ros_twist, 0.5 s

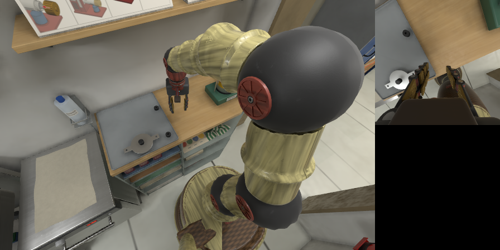R 478 -21 179, 6 -2 -100, -39 -92 -1, 50. Base. Camera 36 160 775, 47 -24 -85, -46 -89 0

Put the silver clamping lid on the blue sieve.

twist: {linear: {x: -0.015, y: 0.236, z: -0.050}, angular: {x: -0.04, y: -0.03, z: 0.57}}
gripper: {position: 0.050}
cmd_vel: {linear: {x: 0.000, y: 0.000}, angular: {z: 0.000}}
